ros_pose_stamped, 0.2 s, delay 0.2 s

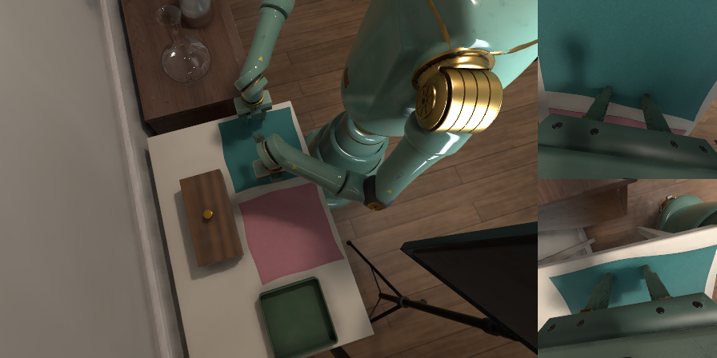R 415 37 834, 0 0 -100, -95 -32 0, 50. L 347 241 834, 0 0 -100, -95 -31 -1, 50. Base. Camera 351 517 1738, 1 -28 -96, -100 -4 0
right_pose: {position: {x: 0.4154, y: 0.0370, z: 0.8335}, orientation: {x: 0.813, y: -0.583, z: 0.000, w: 0.003}}
right_gripper: {position: 0.0502}
left_pose: {position: {x: 0.3472, y: 0.2411, z: 0.8336}, orientation: {x: -0.810, y: 0.587, z: -0.001, w: 0.003}}
left_gripper: {position: 0.0500}
base: {forward: 0.0000, left: 0.0000, turn_left: 0.000}

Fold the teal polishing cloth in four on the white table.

right_pose: {position: {x: 0.4142, y: 0.0368, z: 0.8311}, orientation: {x: 0.813, y: -0.583, z: 0.000, w: 0.003}}
right_gripper: {position: 0.0432}
left_pose: {position: {x: 0.3474, y: 0.2412, z: 0.8323}, orientation: {x: -0.810, y: 0.587, z: -0.001, w: 0.003}}
left_gripper: {position: 0.0430}
base: {forward: 0.0000, left: 0.0002, turn_left: 0.000}
